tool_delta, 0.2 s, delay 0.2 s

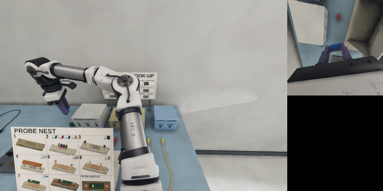R -405 360 396, 1 100 1, 36 0 -93, 35. Base. Camera 608, 0 57 82, 100 0 0

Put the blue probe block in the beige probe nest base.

R441499435500500536490 B500500500
